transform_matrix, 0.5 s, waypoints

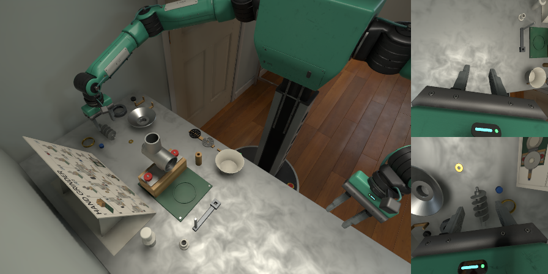R 623 -550 107, 1 1 -100, 100 2 1, 66. L 482 352 263, 40 -22 -89, -21 -97 15, 41. Base. Camera 890 218 864, -50 -39 -77, -63 77 2
right matrix: -0.018 1.000 0.006 0.623 1.000 0.018 0.007 -0.550 0.007 0.006 -1.000 0.107; gripper: 0.066
left matrix: 0.892 -0.213 0.400 0.482 -0.130 -0.966 -0.223 0.352 0.434 0.147 -0.889 0.263; gripper: 0.041
base: 0.000 0.000 0.000

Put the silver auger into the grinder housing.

right matrix: -0.009 1.000 -0.002 0.620 1.000 0.009 0.001 -0.557 0.001 -0.002 -1.000 0.081
left matrix: 0.892 -0.213 0.399 0.483 -0.130 -0.966 -0.223 0.352 0.433 0.147 -0.889 0.263
